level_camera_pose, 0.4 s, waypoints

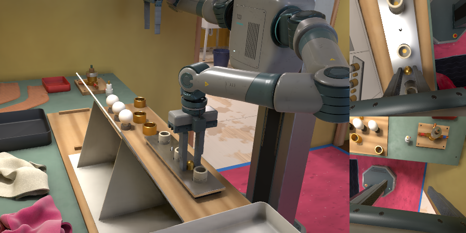R -94 264 1656, 0 100 0, -39 0 92, 128. L 66 517 881, 0 100 0, 91 0 41, 34. Base. Camera 567, 2 39 92, 100 -4 0
R477566664500600500461500592128 L517629470500600500591500541034 B500500500

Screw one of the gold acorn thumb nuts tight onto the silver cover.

L517629470500600500591500542016
